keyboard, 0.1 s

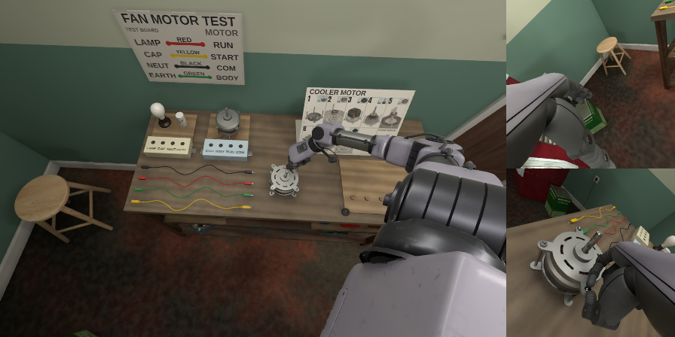R 179 880 420, 1 100 0, -98 1 -19, 0, tips 15 35 108, 22 55 109, 5 45 63, -12 43 56, -28 40 51. L -314 756 -350, 0 100 0, 91 0 -42, 96, tips 15 12 123, 26 -105 124, 5 -106 125, -16 -106 122, -40 -102 103. Base. Head -57 65. Camera 953, 0 91 42, 100 0 0

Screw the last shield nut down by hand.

R> e7
